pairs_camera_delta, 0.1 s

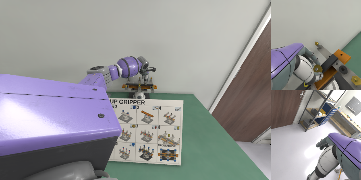R 461 217 -274, 0 85 52, 96 -15 25, 96, tips 15 -12 123, 21 106 124, 4 106 125, -13 107 122. L 85 -61 768, 0 84 54, -26 52 -81, 17, tips 19 -31 123, 25 -65 126, 4 -62 124, -10 -43 56. Base. Head 63 32. Camera 517, 0 -85 -52

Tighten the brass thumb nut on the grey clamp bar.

R: position x=+1 y=+0 z=+0 thumb thumb_x=+0 thumb_y=+0 thumb_z=+0 | L: position x=+2 y=-1 z=+0 rotation rx=+0.0 ry=+14.2 rz=+8.4 grip=-15 thumb thumb_x=-4 thumb_y=-30 thumb_z=-13 index index_x=-3 index_y=+20 index_z=-7 middle middle_x=+2 middle_y=+10 middle_z=-5 ring ring_x=+0 ring_y=+0 ring_z=+0 | base forward=+0 left=+0 turn_left=+0.0 | head pan=-0.1 tilt=+0.0
